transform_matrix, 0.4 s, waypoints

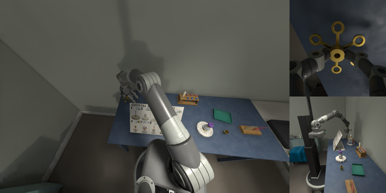R 545 509 84, 0 1 -100, -15 -99 -1, 20, tips 0 -24 175, 30 106 171, 0 20 178, -30 107 171. Base. Camera 12 177 905, 57 15 -80, 26 -97 0
matrix: 0.989 -0.146 0.003 0.545 -0.146 -0.989 0.006 0.509 0.002 -0.007 -1.000 0.084; gripper: 0.020; thumb: 0.000 -0.024 0.175; index: 0.030 0.106 0.171; middle: 0.000 0.020 0.178; ring: -0.030 0.107 0.171
base: 0.000 0.000 0.000

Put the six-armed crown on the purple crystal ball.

matrix: 0.987 -0.160 -0.001 0.540 -0.160 -0.987 0.003 0.463 -0.002 -0.002 -1.000 0.175; gripper: 0.006; thumb: 0.000 0.002 0.163; index: 0.030 0.097 0.175; middle: 0.000 -0.020 0.157; ring: -0.030 0.108 0.170
base: 0.000 0.000 -0.001
